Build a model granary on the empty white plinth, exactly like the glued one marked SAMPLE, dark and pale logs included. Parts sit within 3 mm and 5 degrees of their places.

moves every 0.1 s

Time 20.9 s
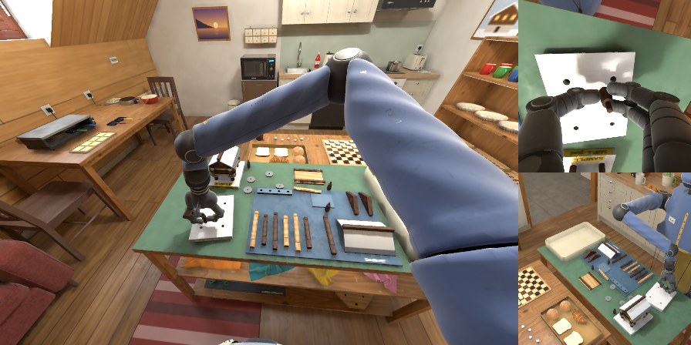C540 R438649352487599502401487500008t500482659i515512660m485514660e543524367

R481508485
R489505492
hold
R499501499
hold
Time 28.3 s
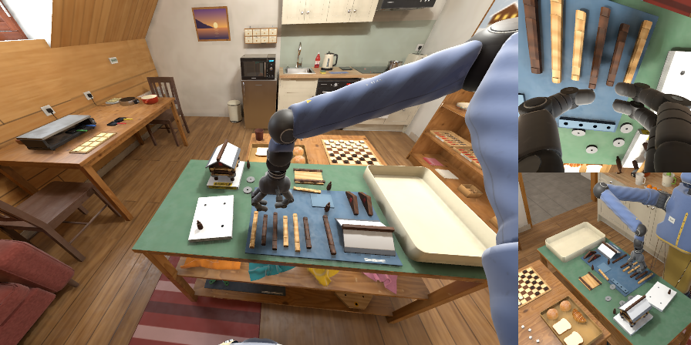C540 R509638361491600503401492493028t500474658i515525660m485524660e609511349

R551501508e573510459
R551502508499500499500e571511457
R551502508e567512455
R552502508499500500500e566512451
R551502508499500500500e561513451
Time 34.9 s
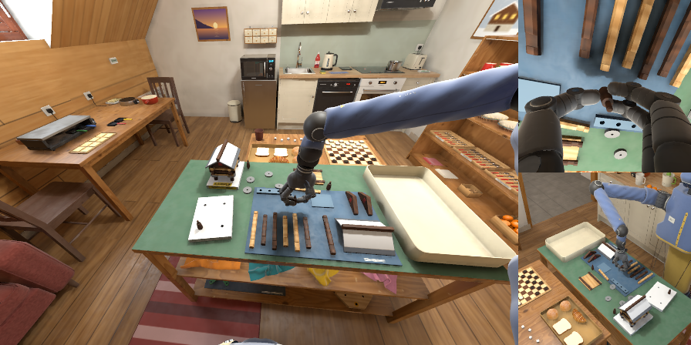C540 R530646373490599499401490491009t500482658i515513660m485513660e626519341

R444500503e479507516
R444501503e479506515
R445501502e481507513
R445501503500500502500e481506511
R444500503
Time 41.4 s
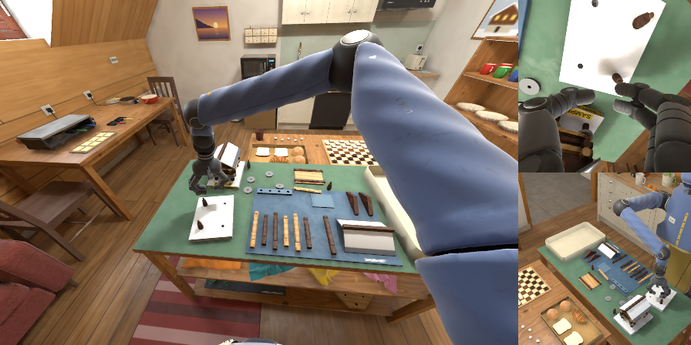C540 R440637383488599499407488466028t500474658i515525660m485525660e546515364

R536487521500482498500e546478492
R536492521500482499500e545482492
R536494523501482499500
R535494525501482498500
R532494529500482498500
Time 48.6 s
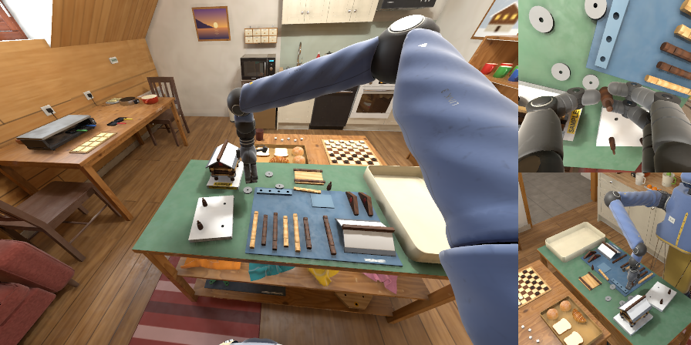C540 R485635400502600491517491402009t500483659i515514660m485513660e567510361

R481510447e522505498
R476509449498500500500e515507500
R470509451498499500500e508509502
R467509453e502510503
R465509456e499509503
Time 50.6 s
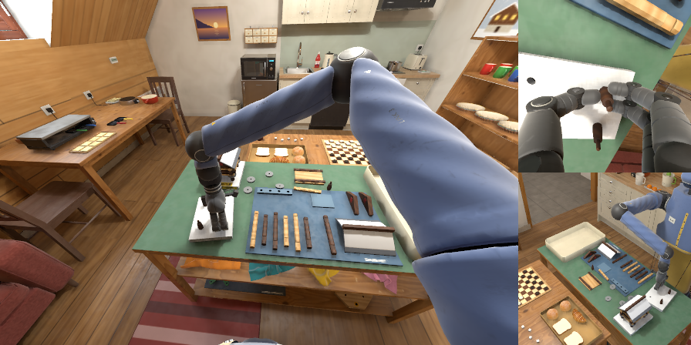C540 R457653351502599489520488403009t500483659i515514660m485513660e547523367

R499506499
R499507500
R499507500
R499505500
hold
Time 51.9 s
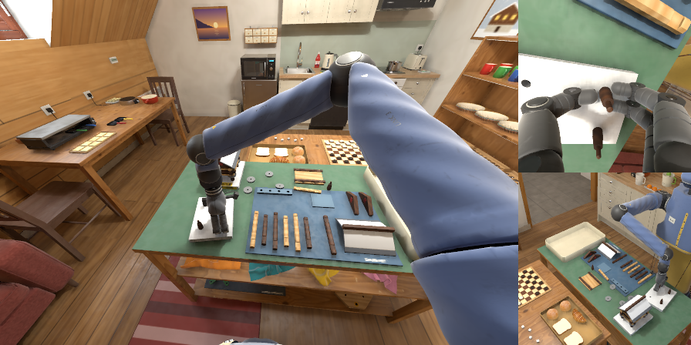C540 R457655351502599489520488403022t500476659i515521660m485520660e546525367

Rm500507500
hold
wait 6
R498500500
R499494500
R500483500
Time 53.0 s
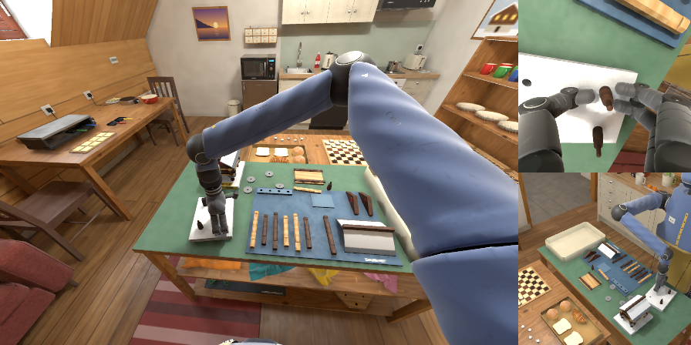C540 R456654351502599489520488403029t500474659i515525660m485525660e546525367

R506473501500501499500e533475494
R517466504500504499500
R531468507500506500500
R543477510500506500500
R550485511500506499500
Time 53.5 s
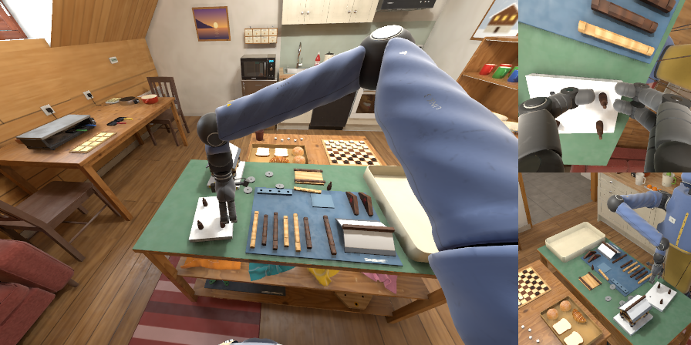C540 R470639355501599489513489401029t500474659i515525660m485525660e562513364

R551493511500506499500e577494485
R552498512500506499500e578496482
R552501512500506499500e577500480
R553502514500507499500e577502477
R552503514500507499500e574504475
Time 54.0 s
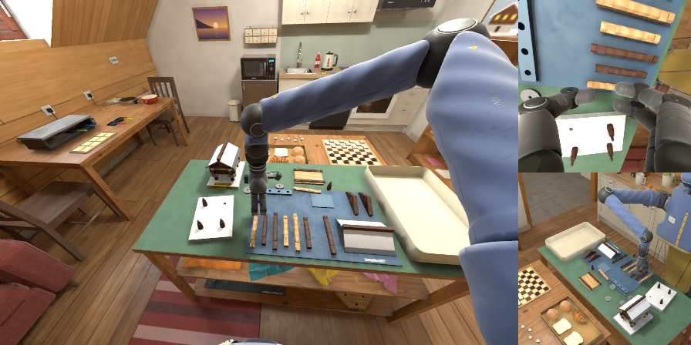C540 R498637361500599490501490401029t500474659i515525660m485525660e590511357

R553504516500506499500e572504472
R552504518501506499500e570505470
R551503519501506499500e566506469
R549503520500506499500e561507469
R548503523500507500500e557507468
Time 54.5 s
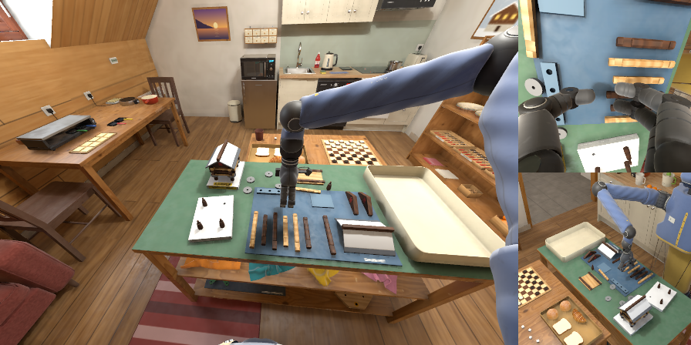C540 R526639372499599490489490401029t500474659i515525660m485525660e615513347

R549503525501507499500
R548502525501506499500
R547503526501506499500
R546503529501507499500e540510473
R546503530501507499500e535509475
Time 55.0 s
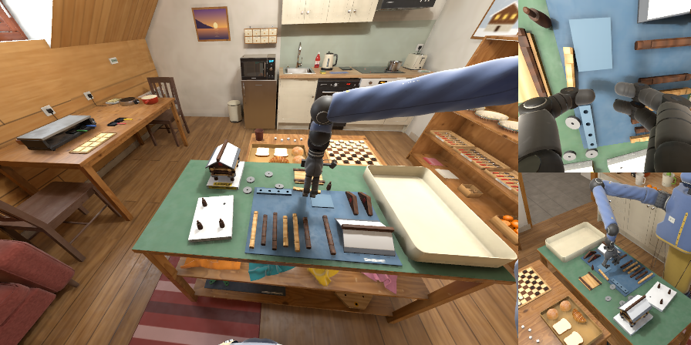C540 R553640386498600491477490403029t500474659i515525660m485525660e631515337

R544503529500506500500e532510477
R544504529500506500500e528511480
R543505528501506499500e525512482
R538505526501506499500e521511485
R531507521501504499500
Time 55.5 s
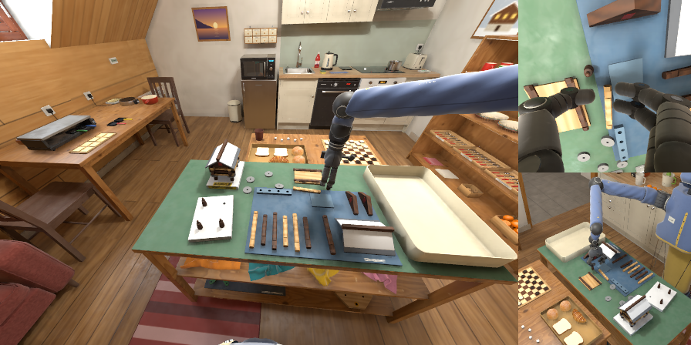C540 R576642402496599490466490407029t500474659i515525660m485525660e638517331

R522508515501502499500
R514507510
R505503504501501499500
hold
hold
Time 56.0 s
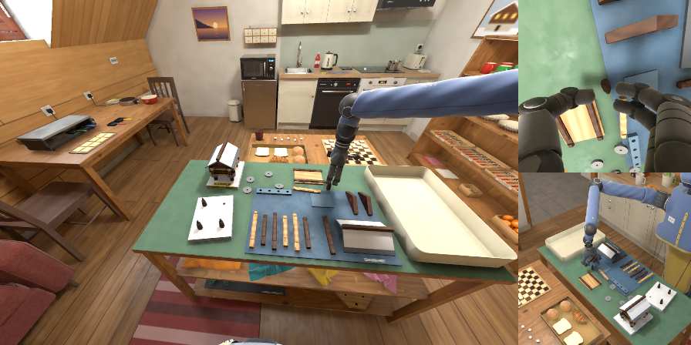C540 R584645407496600491463490407029t500474659i515525660m485525660e639519331

hold
hold
hold
R497500499
R497499499
hold
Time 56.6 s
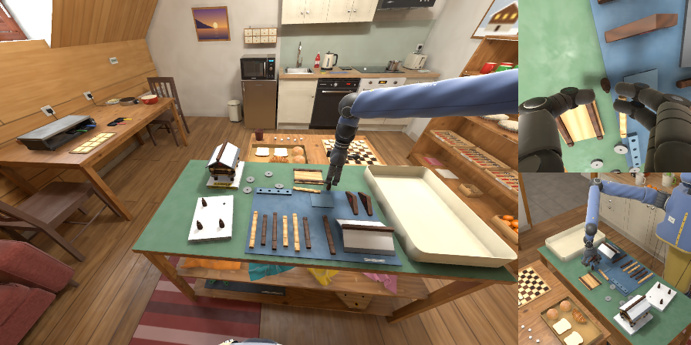C540 R583645407497600492463491407029t500474659i515525660m485525660e639519331

hold
hold
R498509498500499500500
R498518497
R498524497500499500500
R498524497
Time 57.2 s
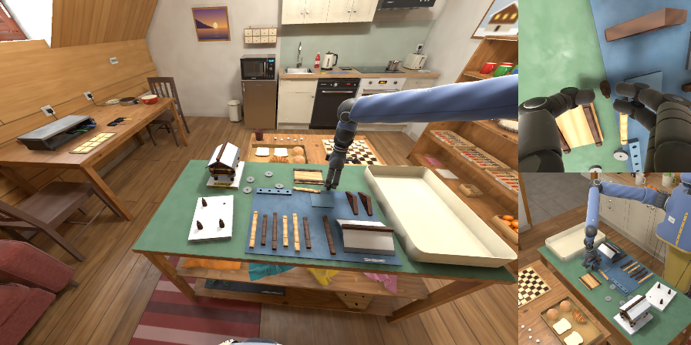C540 R583651406497600491465491407029t500474659i515525660m485525660e639522332

R498520497
R498514497
R498508498
hold
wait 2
Rt500506500i500495500m500495500
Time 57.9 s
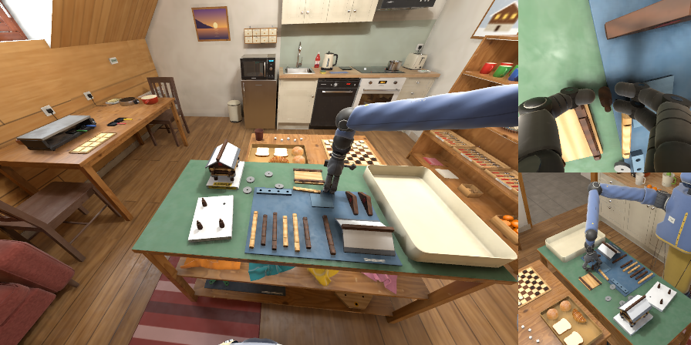C540 R583658405497600492465491407029t500474659i515525660m485525660e639526333

hold
Rt500505500i500495500m500495500
Rt500503500i500494500m500494500
Rt500502500i500495500m500495500
Rt500503500i500494500m500494500
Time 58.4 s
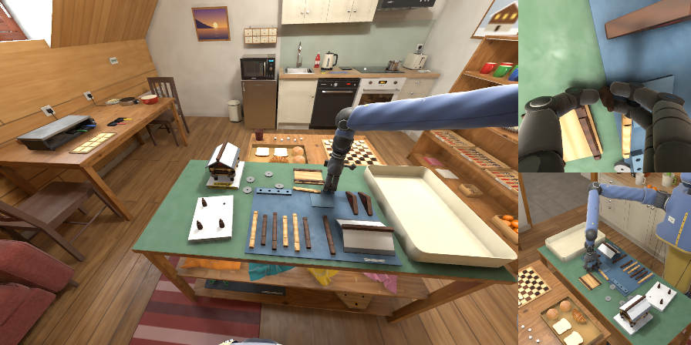C540 R583658405497600492465491407014t500480659i515517661m485517660e639526333

Rt500503500i500494500m500494500
Rt500499500i500494500m500494500
Rt500501499i500499499m500499499
Rt500504497i500498498m500499498
Rt500507496i500498497m500498497
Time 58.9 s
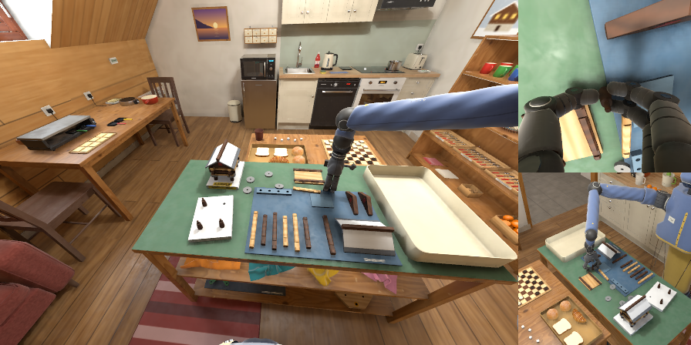C540 R583658405497600492465491407010t500480659i515513661m485513661e639526333

hold
R499495499t500506497i500495497m500495498e510500491
R499487499
R498480500
R498478500
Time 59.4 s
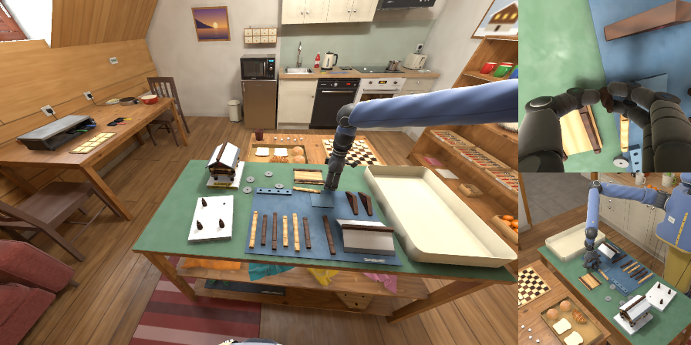C540 R583653405497600492465491407009t500482658i515513660m485513660e639523332

R498482499
R498492499
hold
hold
R499500499
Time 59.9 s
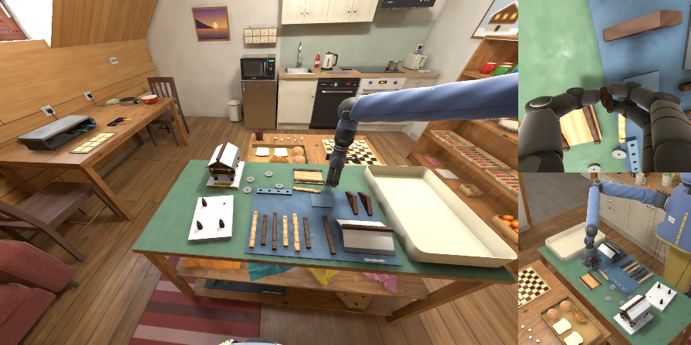C540 R583648405497600492465491407009t500482658i515513660m485513660e639521331

hold
hold
R499499499
hold
R499500499
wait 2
R486499497
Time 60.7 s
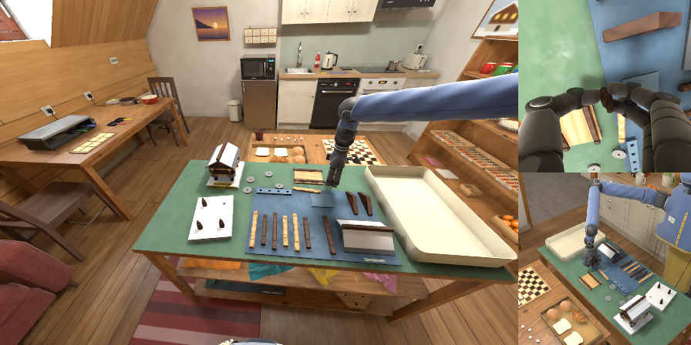C540 R583648405497600492465491407009t500482658i515513660m485513660e639521331

R473499494
R460499492e499506503
R454498492500500501500e494503506
R448498490499499501500
R448498490
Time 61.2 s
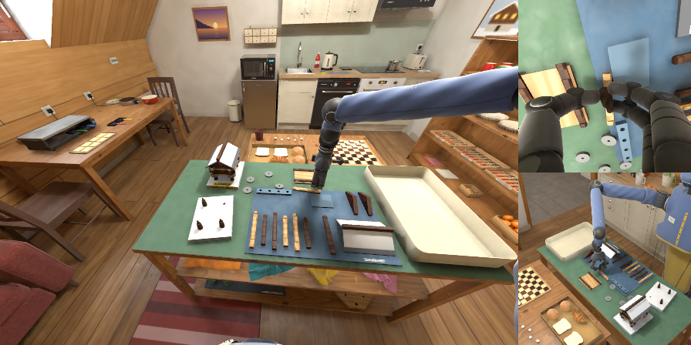C540 R563647401496600491465491407009t500482658i515513660m485513660e631520338

R447498490
R447498491
R447498490e490504508
R447499489499500501500e489504508
R447497490e489505508
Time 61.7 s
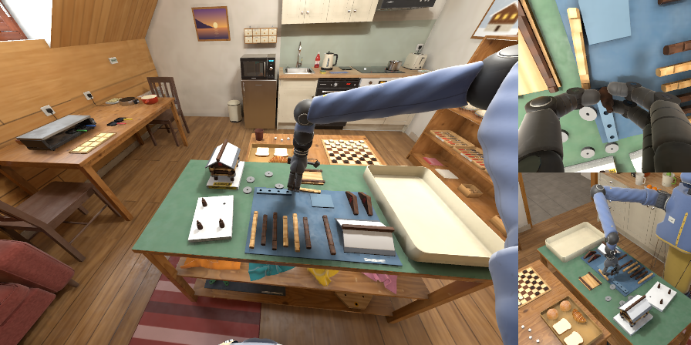C540 R538646397496600491466490407009t500482658i515513660m485513660e616520348

R447498490e489505508
R447498490e488505508
R446498490e487505508
R446499490499500501500e486506508
R447499490e486506507
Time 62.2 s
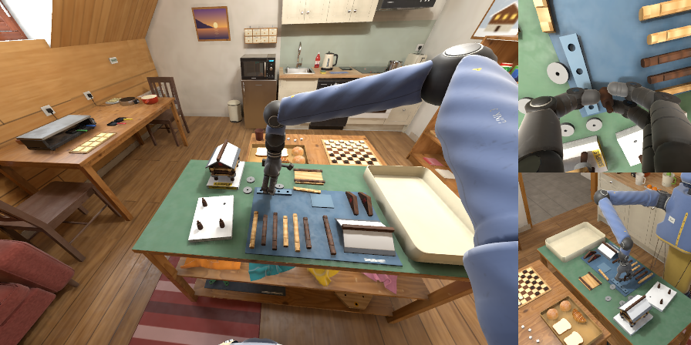C540 R509645391495599490466489407009t500482658i515513660m485513660e596521358

R448499490500499501500e487505506
R447498490500499501500
R447498490
R447500490
R448502491500500501500e482506505
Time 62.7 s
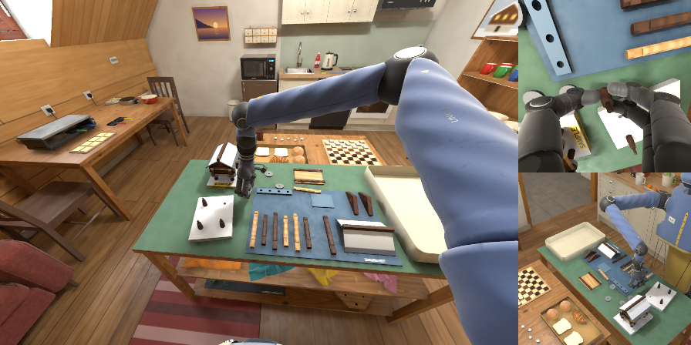C540 R479644386495599489466488407009t500482658i515513660m485513660e574523364

R449504490e482505504
R455506491
R460509492
R472512495500500501500
R481515496
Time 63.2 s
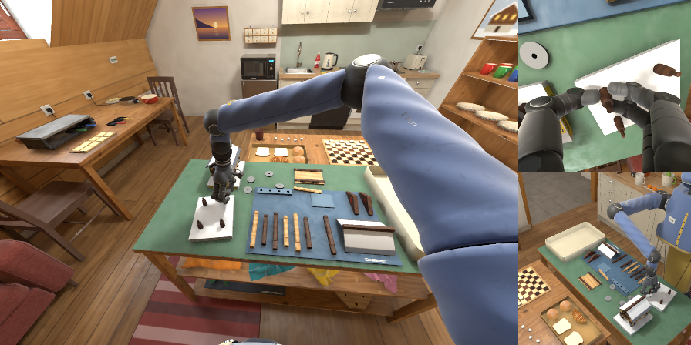C540 R458647381494599489467487407009t500482658i515513660m485513660e555527367

R491510498
hold
R499500500
hold
hold
